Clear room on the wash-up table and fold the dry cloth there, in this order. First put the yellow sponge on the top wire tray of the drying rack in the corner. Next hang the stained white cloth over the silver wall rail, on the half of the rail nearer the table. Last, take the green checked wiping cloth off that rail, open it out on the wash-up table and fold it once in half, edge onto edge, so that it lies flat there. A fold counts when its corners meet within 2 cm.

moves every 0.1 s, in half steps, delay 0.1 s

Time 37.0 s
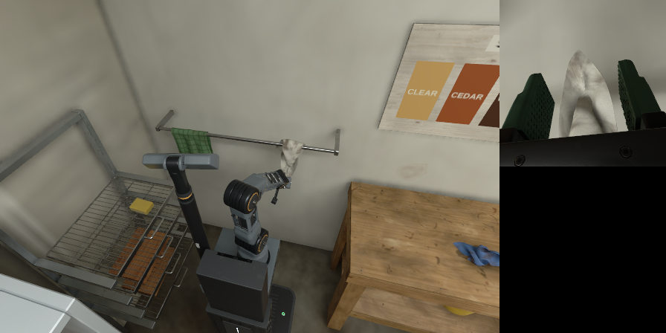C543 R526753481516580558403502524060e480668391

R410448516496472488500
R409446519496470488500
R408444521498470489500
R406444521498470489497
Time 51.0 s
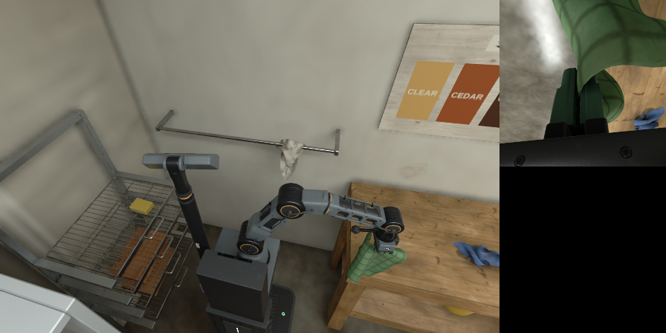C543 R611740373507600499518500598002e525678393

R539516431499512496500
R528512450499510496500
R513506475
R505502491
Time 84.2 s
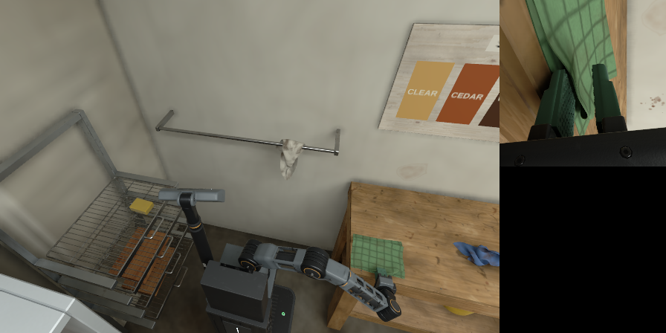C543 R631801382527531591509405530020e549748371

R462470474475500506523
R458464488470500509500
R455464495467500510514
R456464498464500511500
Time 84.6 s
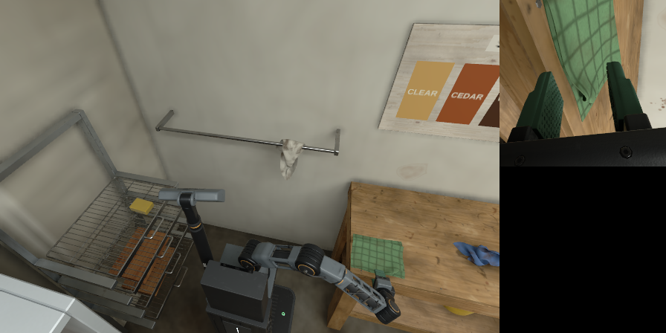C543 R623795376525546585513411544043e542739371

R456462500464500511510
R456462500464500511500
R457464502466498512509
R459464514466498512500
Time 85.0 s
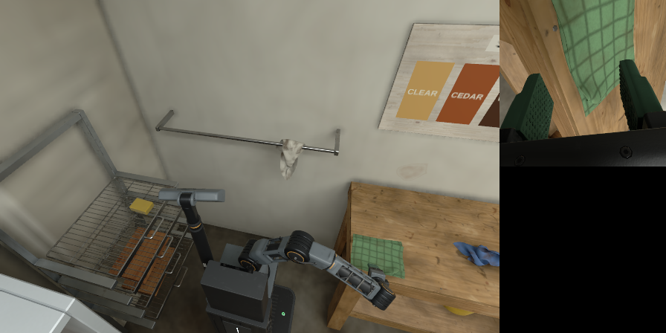C543 R614787375521569570520427566062e531726378

R464466526466500512506
R465466541466500512500
R469468553466498512505
R472470564466498512500
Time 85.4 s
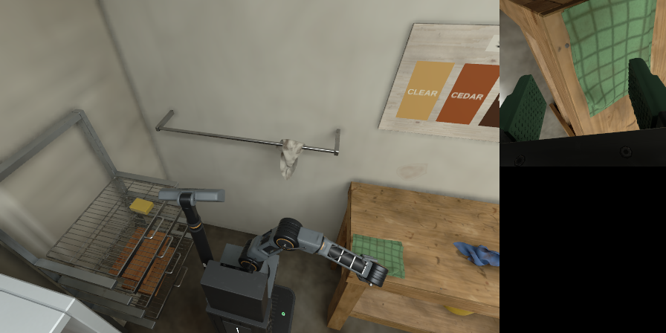C543 R605779381514586550525448582076e521717387

R473470573466498514505
R474470576468500514500
R476468576468500512504
R475470574468498512500
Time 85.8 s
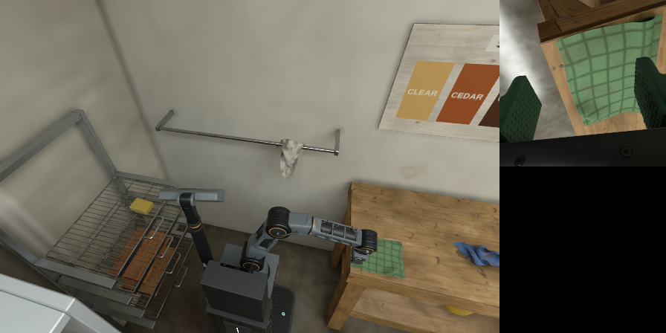C543 R599773396505596526528474592086e514712397

R477472568471498511500
R482476553478500509500
R488484536485500507500
R493492519
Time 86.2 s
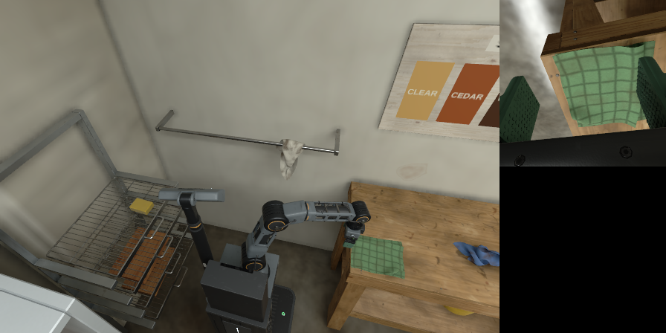C543 R595766410497600505528496596090e511711403

hold
hold
hold
R520512503498500499500
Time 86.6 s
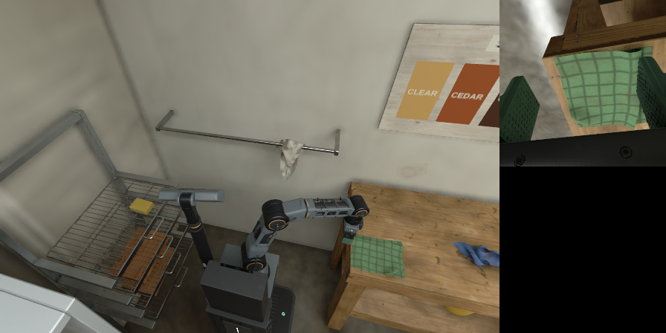C543 R594765413495600502528500596090e511711404

R542524506499500497491
R564534509499500496500
R579540510498500493484
R587546511498500493500
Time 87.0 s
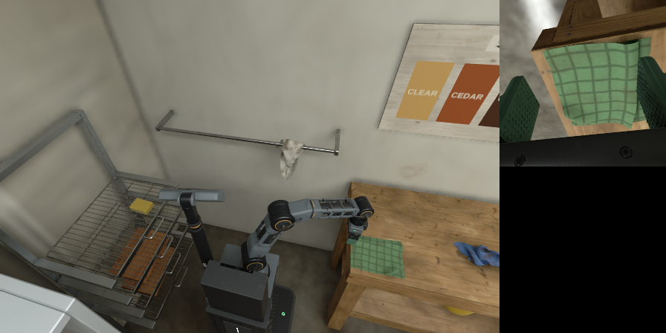C543 R602770414497600501528500596090e519714405

R591550512498500493482
R591550512498500493500
R590550514499500491493
R585550512499500491500
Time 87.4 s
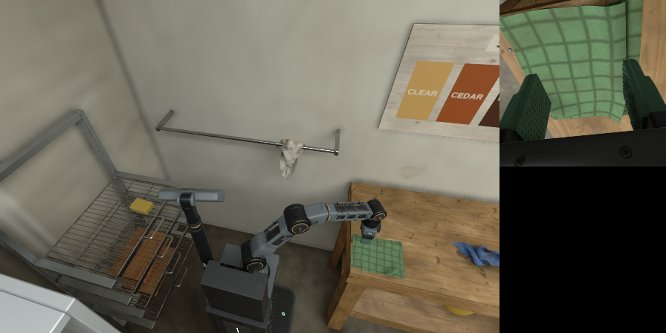C543 R621780416501600499528501596067e536725407

R575552511498500493500
R559556508
R542556506499500496500
R527552503
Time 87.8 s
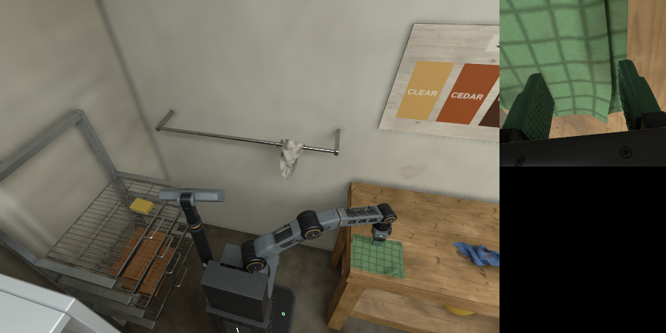C543 R637792418505600498528501596060e550740409

R518546504
R514542503
R510534501
R504520499
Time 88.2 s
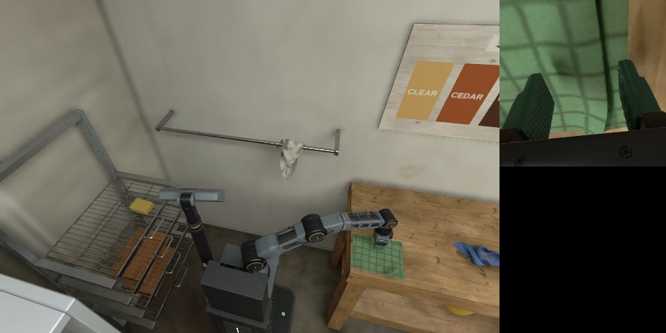C543 R642803419506600498528500596060e554747410

hold
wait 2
R500500500500500500460
R500500500500500500460
R499500502500500500460
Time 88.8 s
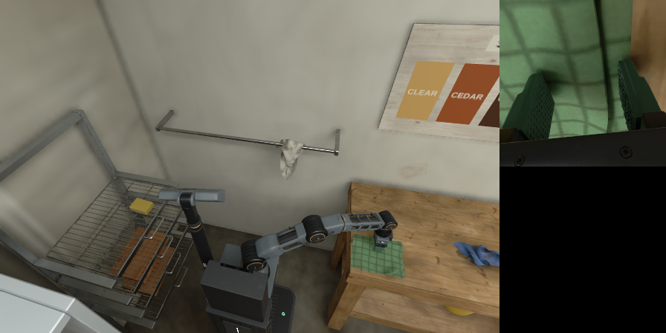C543 R642805419507600498528500596060e555748410

hold
R500500500500500500460
R500500500500500500460
R500500500500500500462
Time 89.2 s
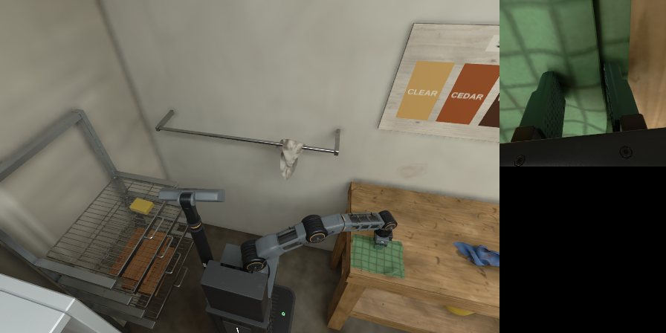C543 R642805419507600498528500596034e555748410

hold
hold
hold
R500504500
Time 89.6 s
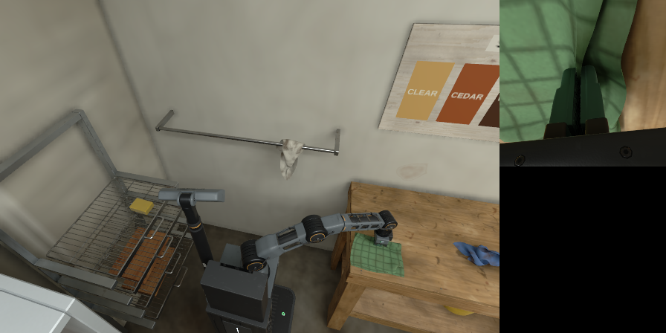C543 R642805419507600498528500596002e555748410

hold
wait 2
R498500499
R496490492
R495482484
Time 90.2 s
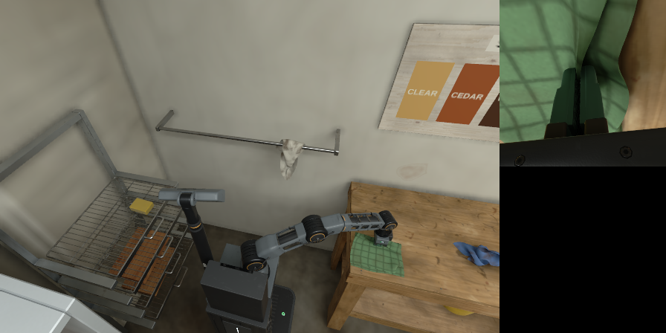C543 R642805419506600498528500596002e555748410

R491484476
R489494471
R490504467
R490510467
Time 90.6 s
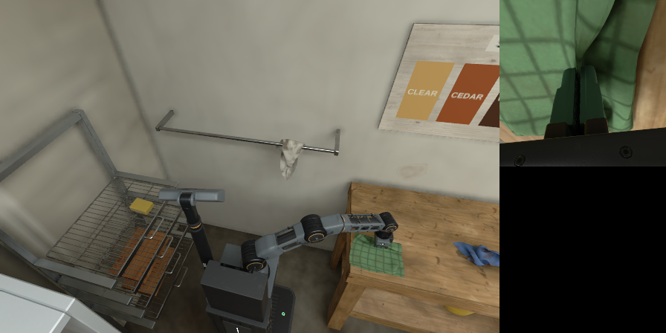C543 R640803414507600498528500596002e553744408

R488510466
R486506466
R486504466
R489502471
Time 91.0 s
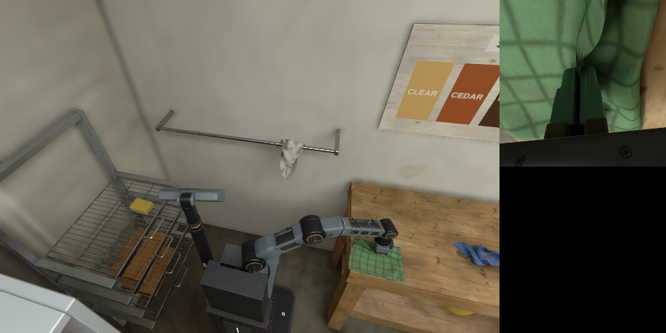C543 R638804407507600498528500596002e551741404

R494502481
hold
hold
hold
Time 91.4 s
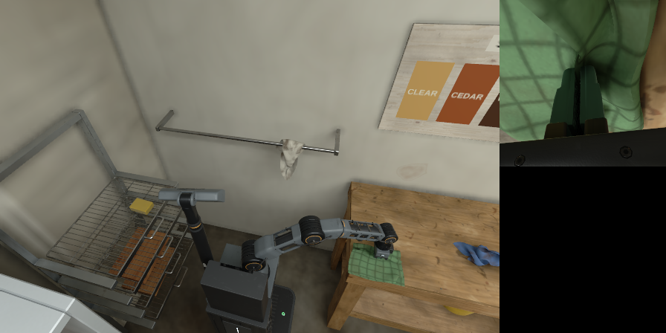C543 R637805403507600498528500596002e549739402

hold
hold
hold
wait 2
R500496500500500500524
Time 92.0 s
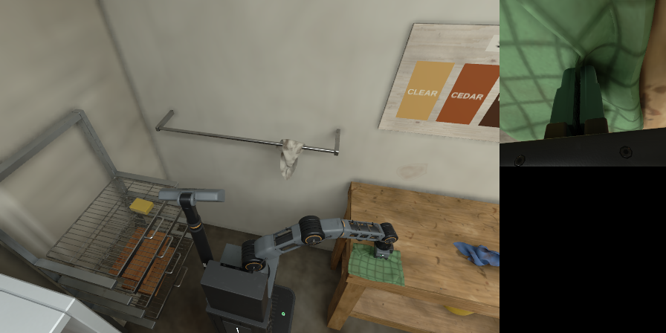C543 R637805403507600498528500596002e550739402

R500490500
hold
hold
R500500500
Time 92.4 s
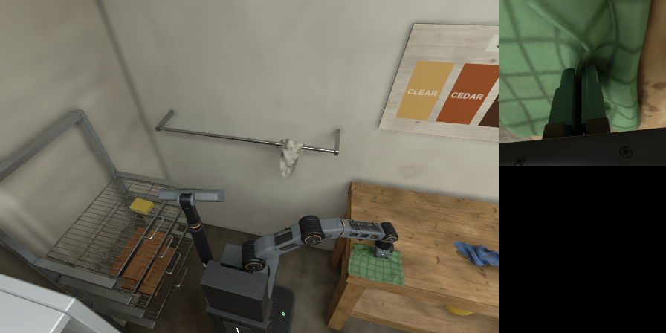C543 R636803403507600498528500596009e549739402

hold
hold
hold
hold
R500476500
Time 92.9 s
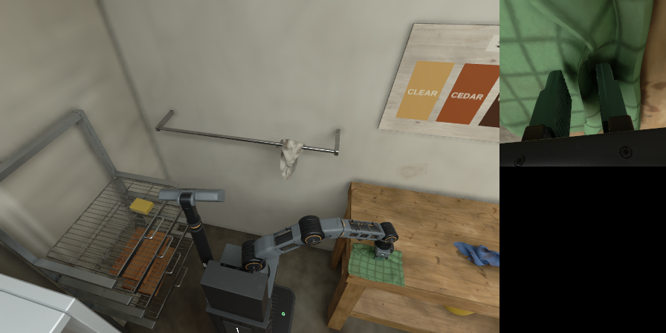C543 R636803403507600498528500596026e549738402

R499450497502500501508
R494438487511498498500
R489442475523498495514
R486460466532500494500
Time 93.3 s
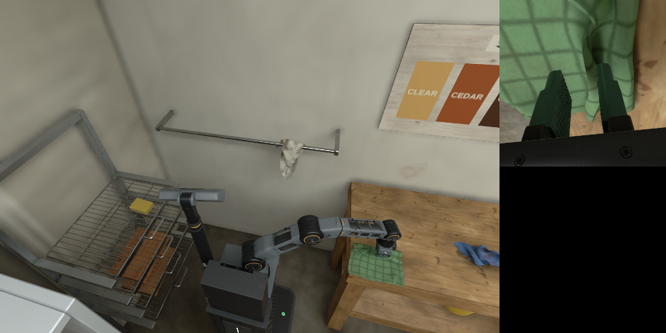C543 R636793401508600504528494596030e548736401

R486482461535498495512
R485492459538498494500
R485492459538498494506
R484494461538498494500
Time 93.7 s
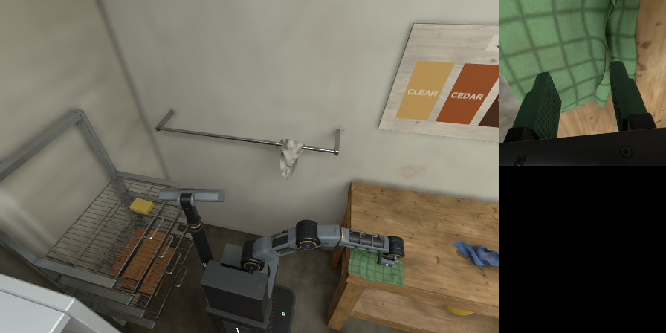C543 R633789392512594530526467591051e543732393

R486496459538498494504
R488500462537500492500
R487506464537500492500
R488512466537500492500
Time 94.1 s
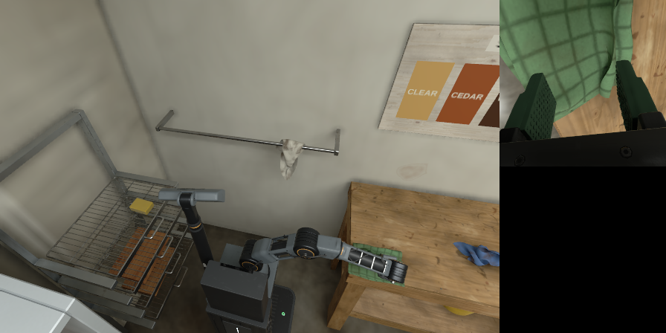C543 R629788384517581556523442578056e542732384

R488514466537498490500
R490518467537498490500
R490520467537500490503
R490520467537500490500
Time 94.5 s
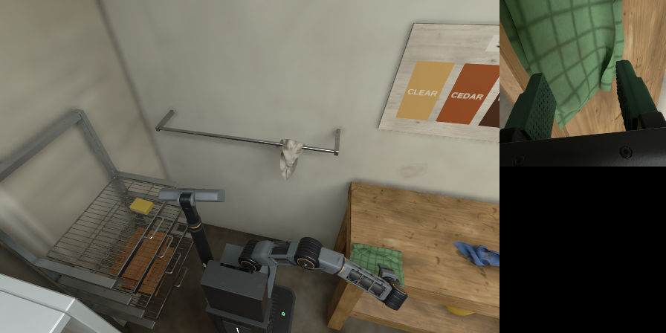C543 R627792376522561576517421559056e542737375

R490518469536500489500
R490516469536500489500
R490516469533500490500
R492514474526500492500
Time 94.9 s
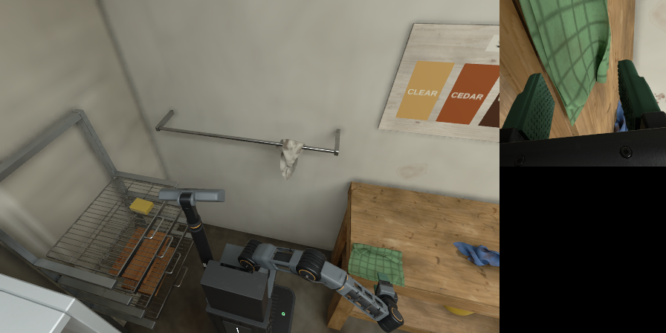C543 R625795369526536589510407535059e544744367

R495510484518500496500
R496504492511500498500
hold
hold
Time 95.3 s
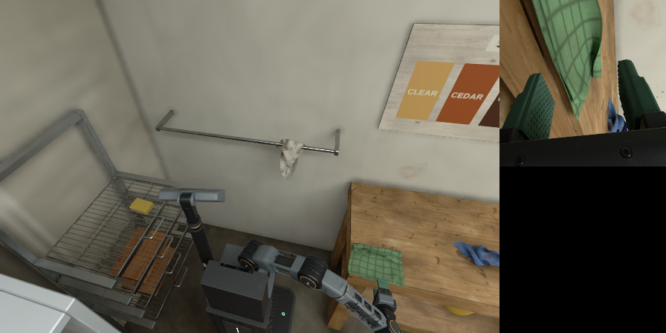C543 R624797366528524593507403523059e545750363

hold
R506506500507500498497
R512512502514500496493
R516516501521500495500
R516516501523500493488
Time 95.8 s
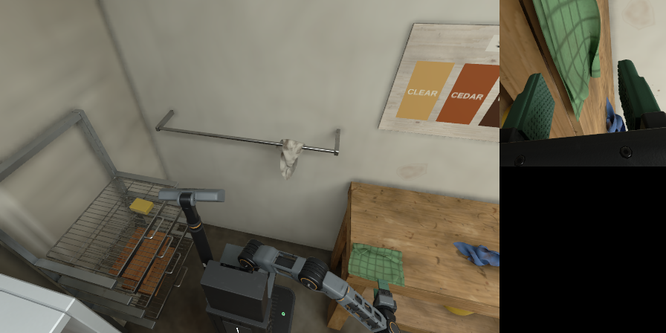C543 R625798366528519594505402518059e546753362

R517518500523500493500
R517518500523500493496
R516518501523500493500
R516516501523500493497
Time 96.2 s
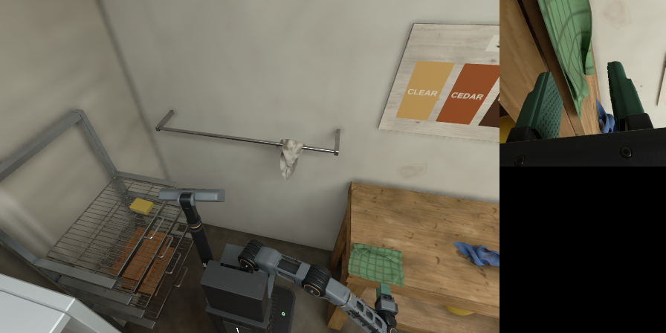C543 R629802366528501596500400500043e550765360

R516514501522500493500
R513512500516500495500
R506508500510500497500
hold
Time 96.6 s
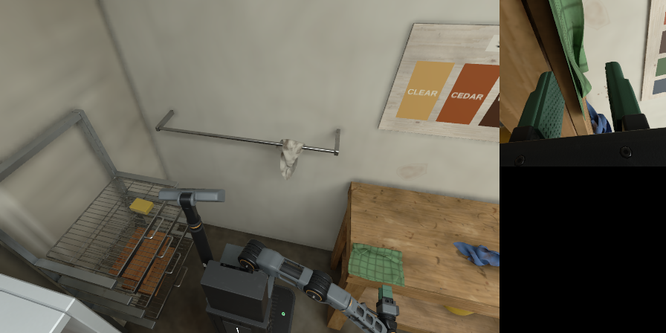C543 R632805367528485595496401485040e553777360

hold
R497490497493500502497
R496482494484500505495
R494472494474500508500
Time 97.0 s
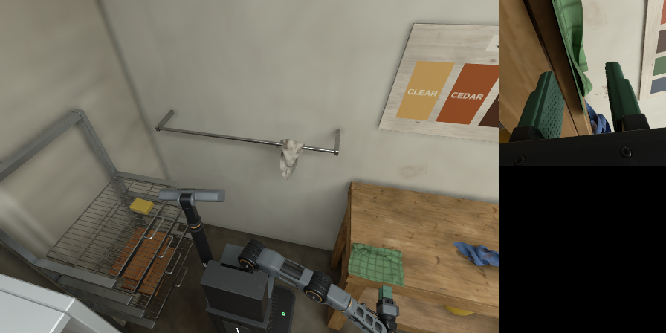C543 R632805366527485595496401486040e553777360

R492468493469500510500
R491464490464500511496
R490464492463500510493
R492468499463500510500
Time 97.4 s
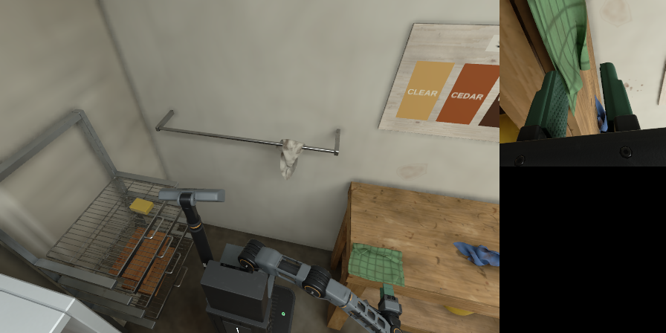C543 R630798364528508596503400508032e550764360

R494472511464500511497
R499478521464500511500
R501482528463500508496
R500484530463500508500
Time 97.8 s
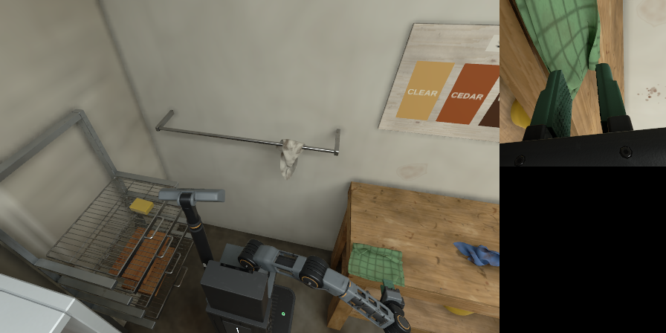C543 R629792366526536590511407534025e547751365

R500484532463500510497
R500484530464500511500
R500484530464500511497
R500484530464500511500
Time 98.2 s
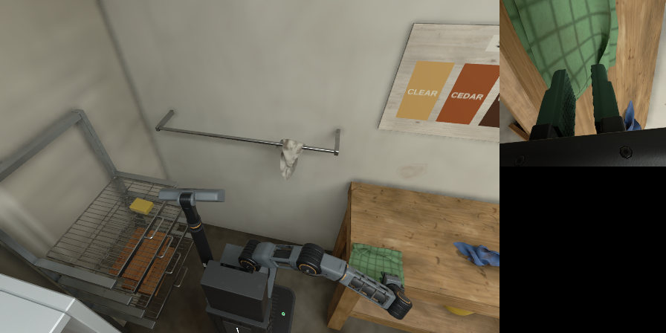C543 R629789373522561576517421558018e544741372

R500484530464500511497
R502488530464500511500
R504496531463500510500
R505504534463500510500
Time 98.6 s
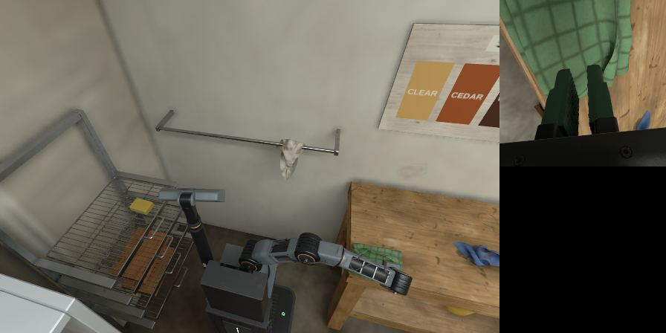C543 R630786379516580557523441577012e543735380

R505512535465500509500
R506518538465502509500
R508522539464502511500
R510522537464500511500
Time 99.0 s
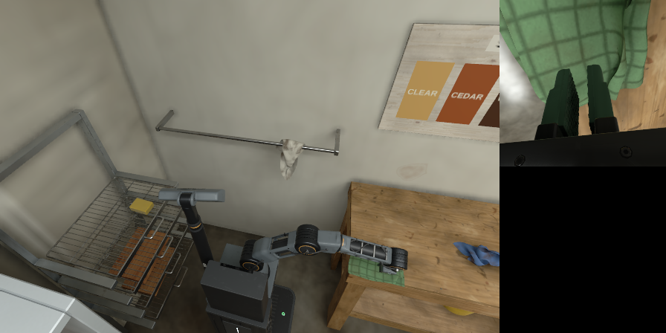C543 R631788387510594533526466590012e543733389

R510524537464500511500
R507532534468500508500
R505544527474500508500
R503548516484500505500
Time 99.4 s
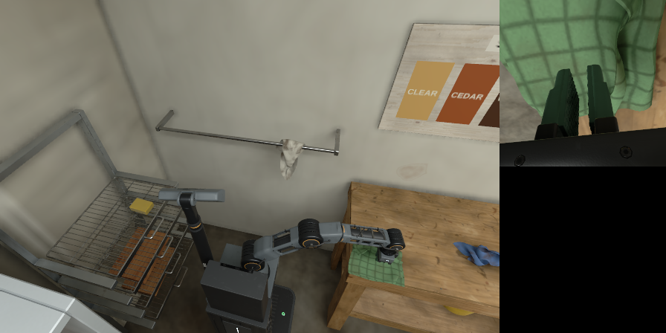C543 R633794395502600507528492596012e547736397

R502546507
R499540502
R500536500
R500520500500500500500
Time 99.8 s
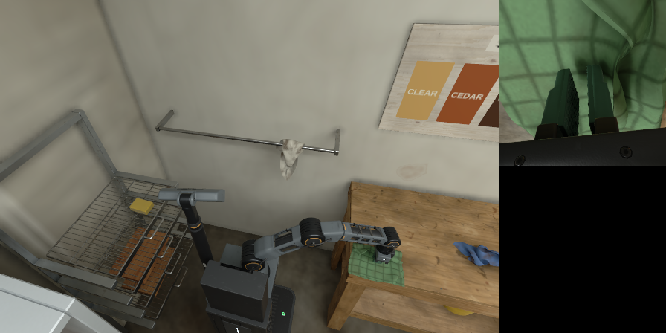C543 R633804397500600500528500596012e549739400

R500506500
R500500500
hold
hold
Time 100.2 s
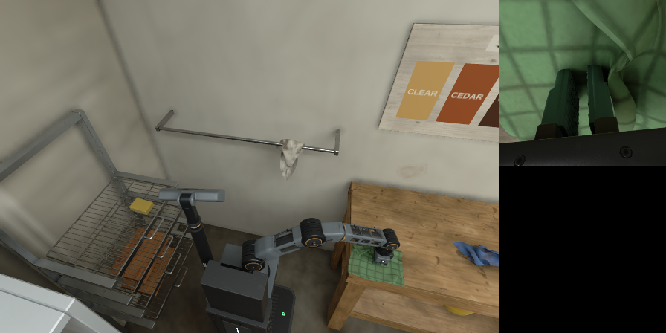C543 R633807397500600500528500596012e550739400

hold
R500502500
hold
R500502500
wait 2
R498502489
R493502478
R491502471
R493502472
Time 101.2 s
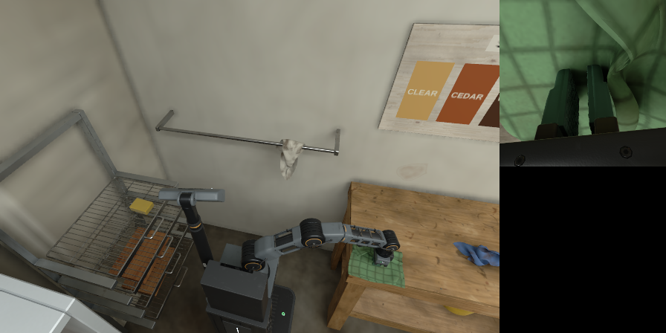C543 R633807395500600500528500596012e549739399

R492502474
R493502477
R496502486
hold
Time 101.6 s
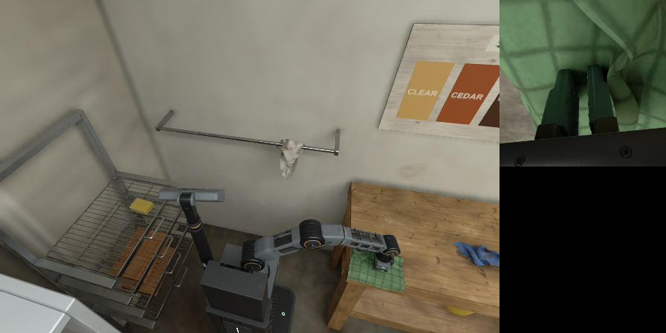C543 R631807390500600500528500596012e548737396

hold
hold
hold
hold
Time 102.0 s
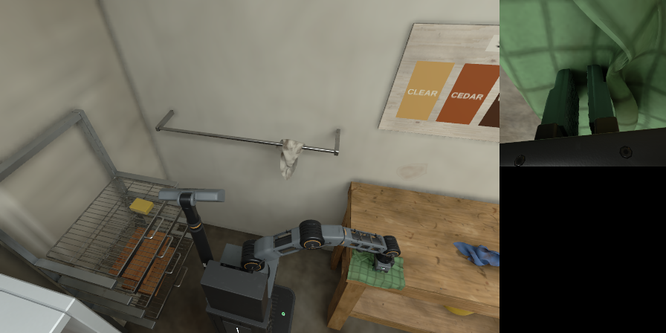C543 R631807389500600500528500596012e548737396

hold
R496502488
R493502477
R493504472
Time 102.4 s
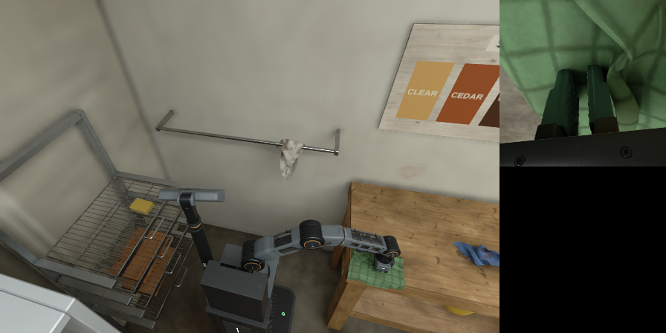C543 R631807388500600500528500596012e548737396

R492504474
R492504474
R493504477
R496504486
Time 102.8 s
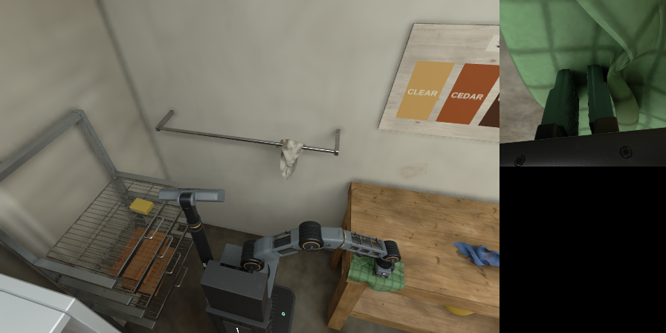C543 R629807383500600500528500596012e547736393

hold
hold
R501504503
R505504516
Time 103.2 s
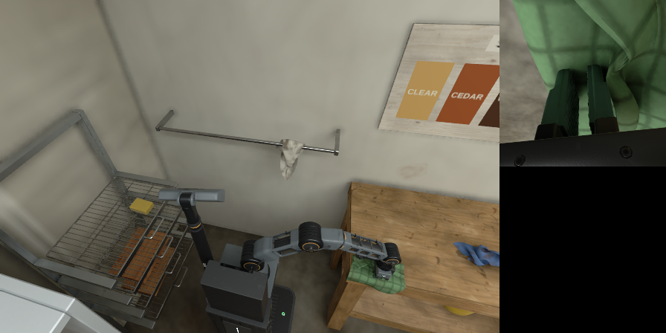C543 R628807381500600500528500596012e547736393

R510504533
R514504545
R515504549
R516504552
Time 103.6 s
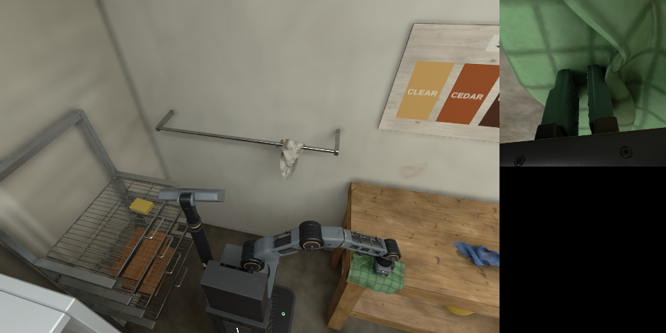C543 R630807386500600500528500596012e548737395

R516504552
R516504552
R516504552
R516504552
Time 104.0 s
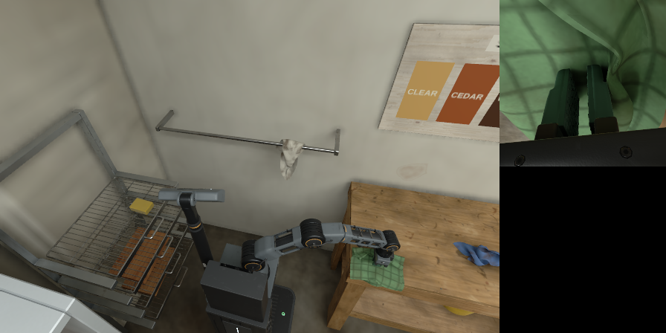C543 R633807397500600500528500596012e550740400

R515504549
R513504547
R512500540
R509482524
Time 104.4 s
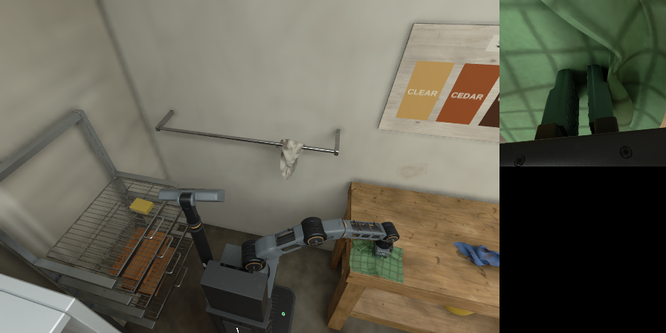C543 R637807407500600500528500596012e553743404

R503458510500502500500
R499438502500512500500
R500436500500522500500
R500456500500530500500
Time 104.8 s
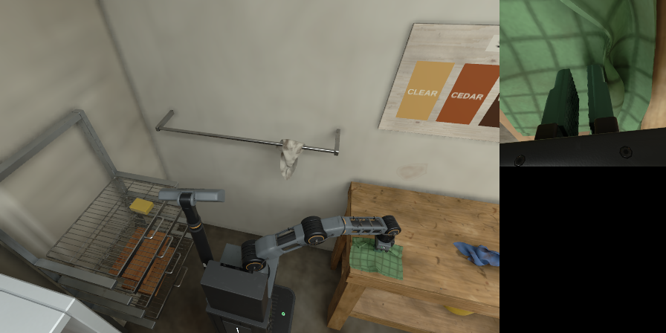C543 R638799410500600500532501595012e553744405

R500478500500536500500
R500490500500538500500
R500490500500538500500
R498488499500536500500
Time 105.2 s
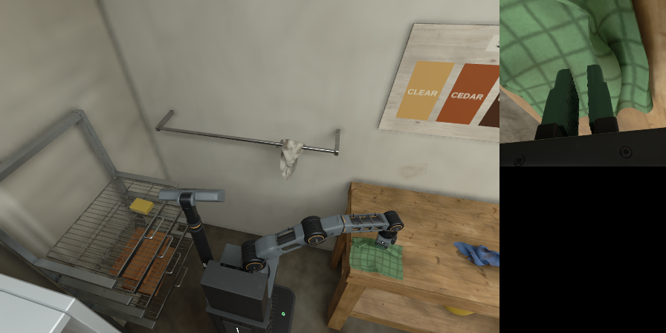C543 R638792410500600499555501584012e553744405

R498488499500536500500
R500490500500536500500
R500490500500536500500
R500490500500536500500
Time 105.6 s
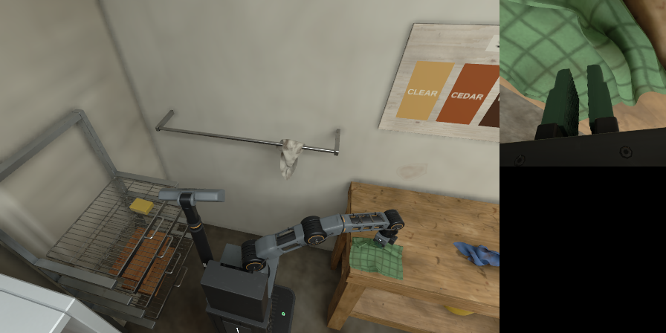C543 R638790410500600499576501565012e553744405

R500488500500538500500
R500488500500538500500
R500490500500536500500
R500490500500536500500
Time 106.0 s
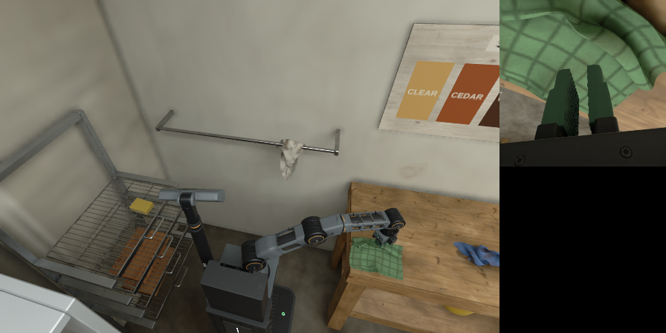C543 R638787410500600499591501541012e553744405

R500488500500536500500
R500488500501536498500
R498488499501536498500
R499488497500536500500
